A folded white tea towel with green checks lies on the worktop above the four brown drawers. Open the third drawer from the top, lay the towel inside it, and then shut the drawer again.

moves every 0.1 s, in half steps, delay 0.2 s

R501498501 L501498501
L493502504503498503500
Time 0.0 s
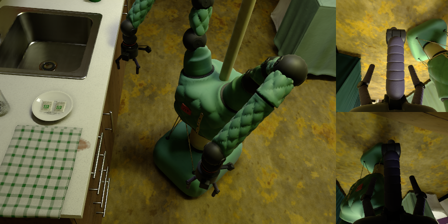C552 R478771532500600500431500573102e529645561 L558772374500600500431500573102e610654416

L480510508507494507500
L460524513514488514500
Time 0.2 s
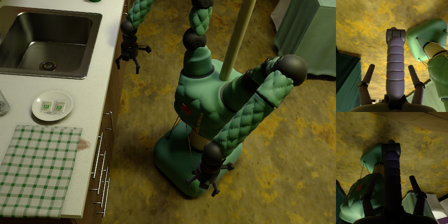C552 R478771532500600500431500573102e529645561 L558773374500600500431500573102e610655415

L440538519522484520500
L425548523526480525500
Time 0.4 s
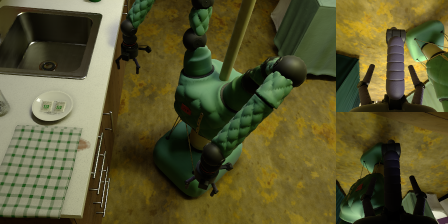C552 R478771532500600500431500573102e529645561 L556774375498600502430497571102e609655415

L415554527529478527500
L410554528531476529500
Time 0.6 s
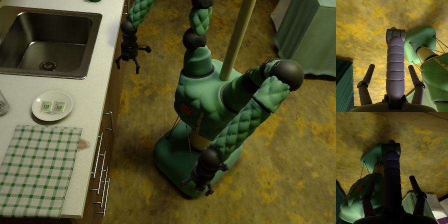C552 R478771532500600500431500573102e529645561 L551777376492599509427488567102e607657413

L410556528531474532500
L409556527529474533500
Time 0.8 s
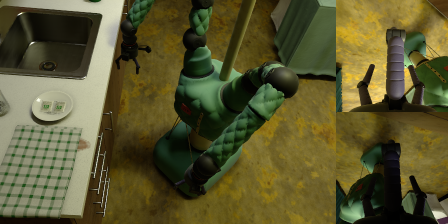C552 R478771532500600500431500573102e529645561 L541783379482597519424474559102e602664407

L408558528528474534494
L406558526526474536500
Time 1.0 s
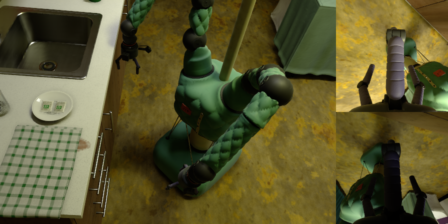C552 R478771532500600500431500573102e529645561 L534788381471592525422462550102e599669404

L403558526522472537488
L405558525518472539500
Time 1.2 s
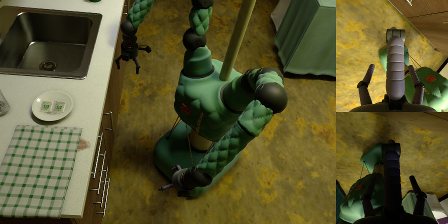C552 R478771532500600500431500573102e529645561 L528792383464589529423454544102e598672402

L405558525513470540493
L405558525512470541500
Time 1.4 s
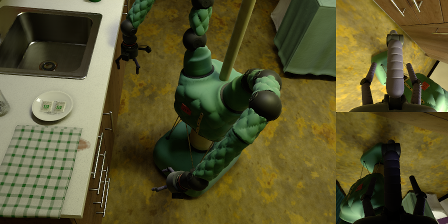C552 R478771532500600500431500573102e529645561 L517798386450580531426441532090e593681398

L406558524509470541491
L405556522505470543500
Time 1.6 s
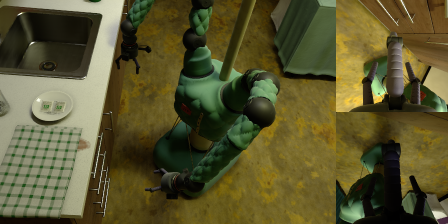C552 R478771532500600500431500573102e529645561 L509804388438573530431432523084e590688396

L408554522501468541490
L409554521501468541500
